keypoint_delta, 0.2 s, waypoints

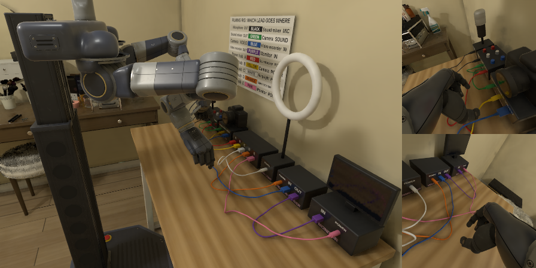R 20 455 730, 16 98 12, 60 0 -80, 14, tips 15 27 125, 15 67 125, 7 44 74, -10 40 66, -21 39 59. L 46 456 1116, 34 93 16, 42 0 -91, 32, tips 15 -14 125, 15 -79 125, 6 -43 74, -10 -40 66, -22 -40 59. Base. Camera 567, 0 43 91, 100 0 0

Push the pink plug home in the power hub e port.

R500500500497500504503500497t500500500i500500500m500500500r500500499l500500500 L485488529499501493497501502t499500500i500501500m500500500r500500500l500500500 B500500500
